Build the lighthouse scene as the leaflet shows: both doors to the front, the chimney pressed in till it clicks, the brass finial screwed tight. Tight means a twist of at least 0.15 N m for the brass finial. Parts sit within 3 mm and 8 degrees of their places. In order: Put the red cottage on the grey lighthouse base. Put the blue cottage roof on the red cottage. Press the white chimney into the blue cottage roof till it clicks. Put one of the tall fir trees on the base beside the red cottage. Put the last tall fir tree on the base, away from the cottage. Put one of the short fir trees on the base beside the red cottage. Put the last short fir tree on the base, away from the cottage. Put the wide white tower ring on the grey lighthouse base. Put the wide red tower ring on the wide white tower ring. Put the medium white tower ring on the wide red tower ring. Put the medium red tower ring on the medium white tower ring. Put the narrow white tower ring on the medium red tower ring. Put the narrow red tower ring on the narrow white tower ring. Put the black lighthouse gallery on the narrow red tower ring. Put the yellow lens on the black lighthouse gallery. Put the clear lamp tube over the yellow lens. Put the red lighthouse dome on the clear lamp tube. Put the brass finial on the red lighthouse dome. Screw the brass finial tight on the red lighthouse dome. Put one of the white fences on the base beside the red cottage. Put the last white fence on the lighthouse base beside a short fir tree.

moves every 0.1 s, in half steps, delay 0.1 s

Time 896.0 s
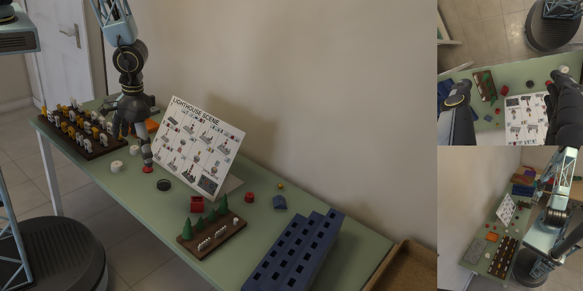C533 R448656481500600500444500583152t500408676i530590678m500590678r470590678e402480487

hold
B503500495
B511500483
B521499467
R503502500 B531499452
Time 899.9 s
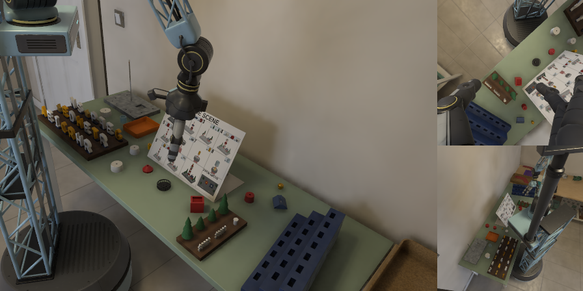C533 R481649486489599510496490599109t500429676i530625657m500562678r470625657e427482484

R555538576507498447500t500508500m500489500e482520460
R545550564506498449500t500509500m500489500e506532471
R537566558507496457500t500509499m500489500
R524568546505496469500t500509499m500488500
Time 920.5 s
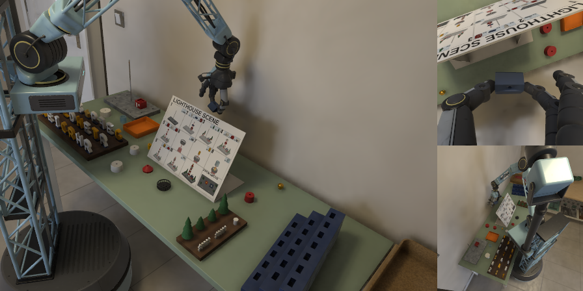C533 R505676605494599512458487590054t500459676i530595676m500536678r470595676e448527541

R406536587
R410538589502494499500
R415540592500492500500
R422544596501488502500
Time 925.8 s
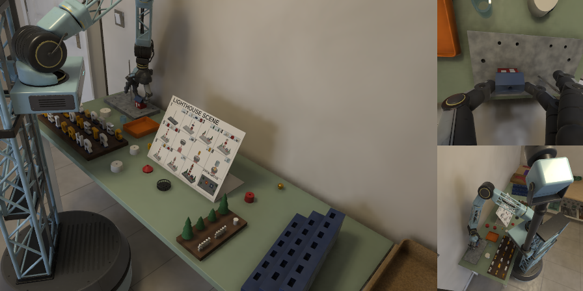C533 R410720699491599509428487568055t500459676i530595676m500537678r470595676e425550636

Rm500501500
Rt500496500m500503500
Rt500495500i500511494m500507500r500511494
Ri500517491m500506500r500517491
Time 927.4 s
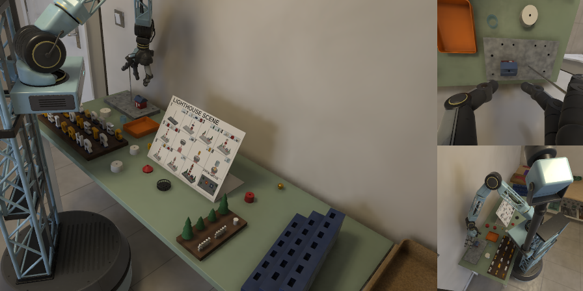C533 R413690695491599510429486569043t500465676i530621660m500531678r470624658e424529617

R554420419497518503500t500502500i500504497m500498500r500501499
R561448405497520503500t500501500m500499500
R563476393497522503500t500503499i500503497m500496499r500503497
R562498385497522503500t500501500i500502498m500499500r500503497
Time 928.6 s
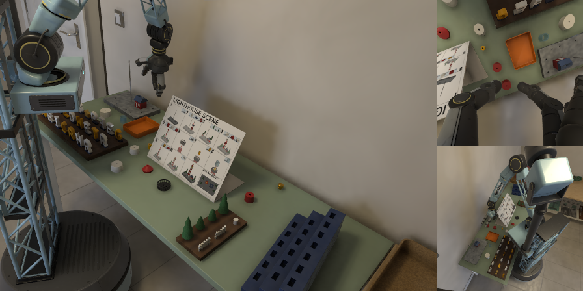C533 R442676626494599511459488590032t500471676i530625657m500526678r470625657e423506564

R513494378497502497500
R524498381e477484443
R537502384499502498500e487492445
R548504387499504498500e499500440
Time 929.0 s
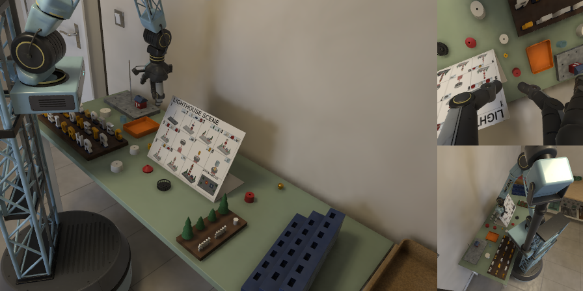C533 R447675600496599511460489591032t500471676i530625657m500526678r470625657e419503550

R556508388496506498500e506508437
R560512389496508498500e512514437
R562514391499508498500e513516439
R565514391499510498500e514518440
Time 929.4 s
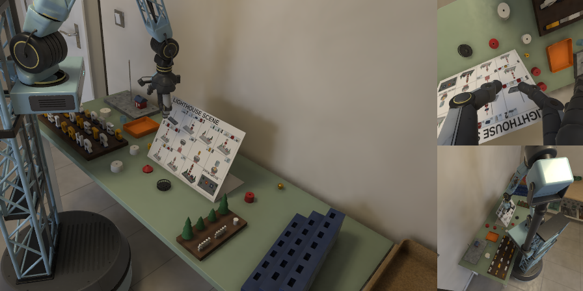C533 R459677577497599510464490593031t500471676i530625657m500526678r470625657e421505535

R565514391497510497500e514520440
R565516391497512497500
R562520391497514497500
R559522388497514497500
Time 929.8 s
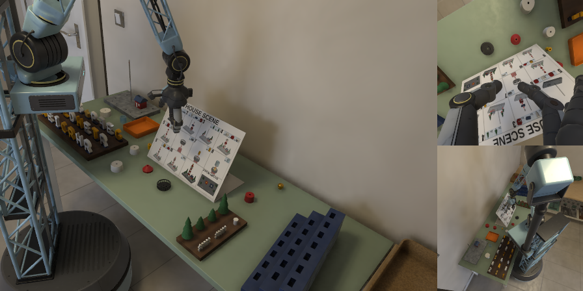C533 R473680554499600510471490595031t500471676i530625657m500526678r470625657e425511521

R559520388497516497500
R562522388497518497500
R565524388496520495500
R570526392497520497500
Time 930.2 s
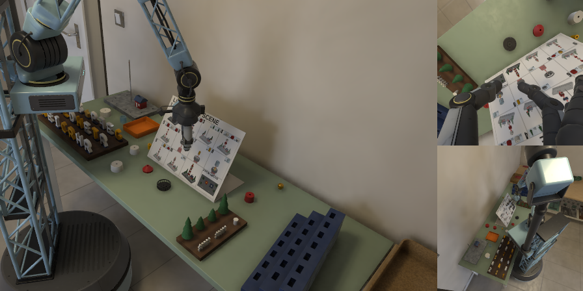C533 R486685531502600509483492598031t500471676i530625657m500526678r470625657e428518508

R575528400497522497500
R580534407499524498500
R584538414497524500500
R587540417497524500500
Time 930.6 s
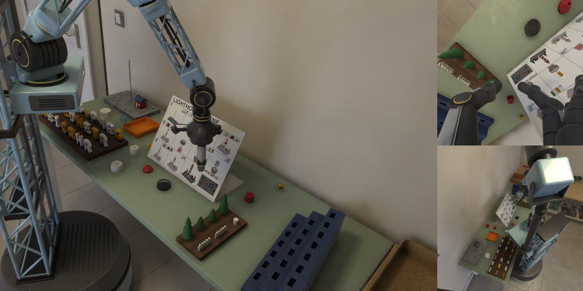C533 R501691512503600508497492600031t500471676i530625657m500526678r470625657e433526501

R591542421497524500500
R589550426498524501500
R589560431497524503500
R579568442497522503500
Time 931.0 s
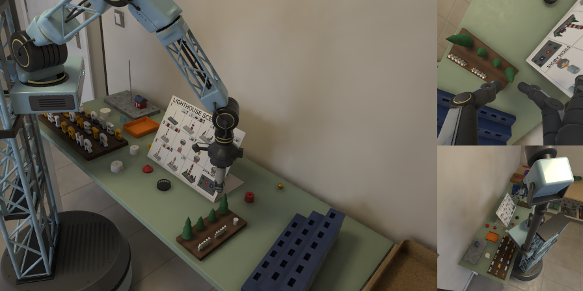C533 R519700495503600507514493599031t500471676i530625657m500526678r470625657e443542494

R564570458498518501500
R543564476500512500500
R521550490
R507534499
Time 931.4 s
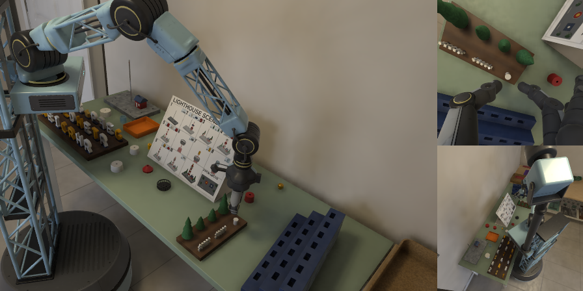C533 R534715485501600506528494596031t500471676i530625657m500526678r470625657e455563491

hold
R501502502
hold
hold
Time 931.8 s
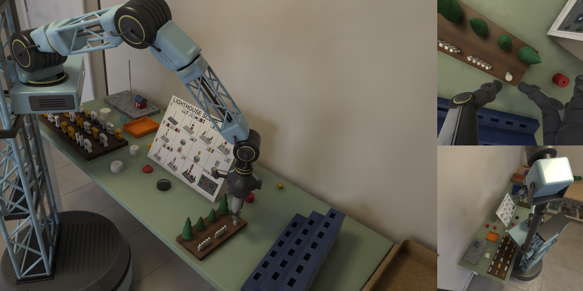C533 R534718485502600506528494596031t500471676i530625657m500526678r470625657e455564491

hold
hold
R498500501
hold
R498500501
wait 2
R500512500
R499526498
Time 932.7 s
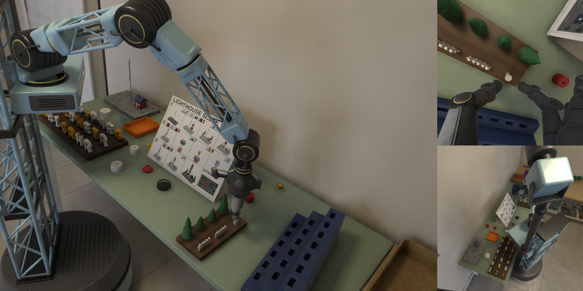C533 R534719486502600506528494596031t500471676i530625657m500526678r470625657e456565491

R499538498
R500538500t500501500m500499500
R500530500
R497524500t500504499i500498502m500495499r500498502
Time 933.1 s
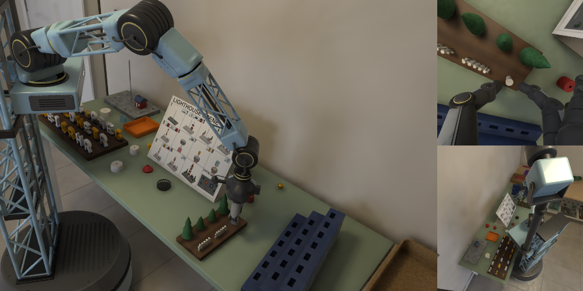C533 R534725485501600506528494596031t500472676i530625657m500526678r470625657e457569491

R499512498t500501500i500500501m500499500r500500501
R500506500t500504500m500497500
Rt500504501m500497501
hold
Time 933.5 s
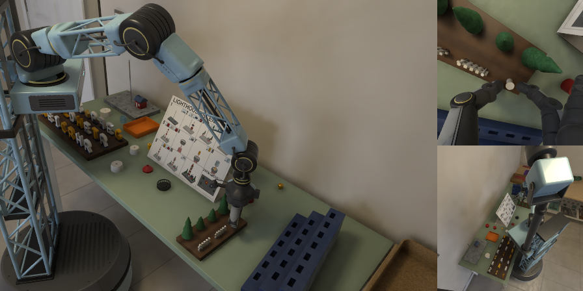C533 R534729485502600506528494596025t500474676i530624658m500523678r470624658e458572491

Rt500505500i500501499m500496500
Rt500506500m500495500r500502498
Rt500506500m500495500
Rt500505500m500495500
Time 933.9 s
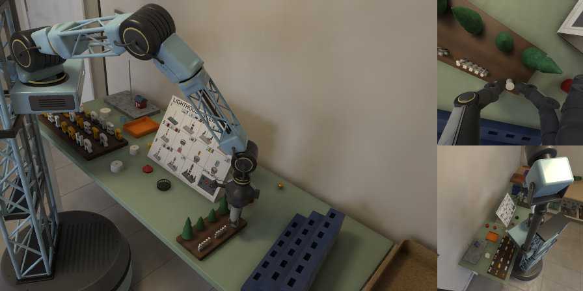C533 R534729485502600506528494596016t500480676i530623658m500519678r470622659e458571491

R498496501t500504498i500501499m500493497r500501499
R498478501t500508496i500497502m500485493r500498502
R500454503t500513494i500493506m500479490r500494505
R494422508500498500500i500491507r500492507
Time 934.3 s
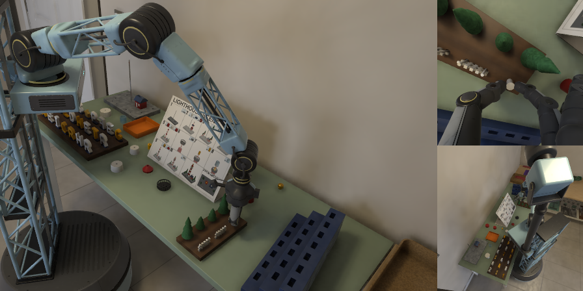C533 R533726485502600506528494596013t500481676i530620662m500517678r470620661e457568491

R483402517500496500500t500514495i500493505r500491506
R465396530500490500500t500513495i500494504r500493505
R446402547500484500500i500494504r500493505
R430418563500478500500i500493504r500492505
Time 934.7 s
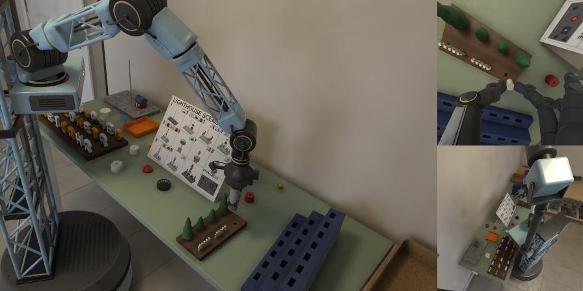C533 R528706490502600505523494597012t500481676i530610668m500517677r470611668e448548494

R419434575500476500500i500493504r500495503
R415454585500472500500i500495503r500499500
R413468592501472502500i500494503r500498501
R414476599501470502500
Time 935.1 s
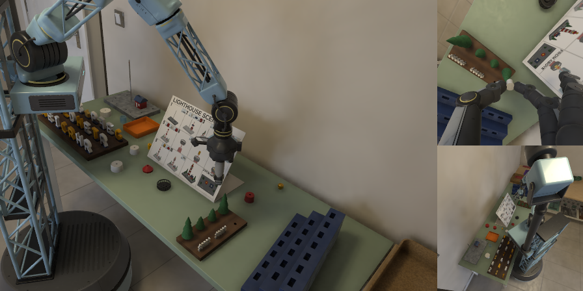C533 R511694506503600505504495600012t500481676i530603673m500517677r470605672e438531501

R415480603501470502500r500495502
R417486606501468502500i500497501
R422490605501468502500i500496501r500497501
R427492608501470502500i500496501r500495502
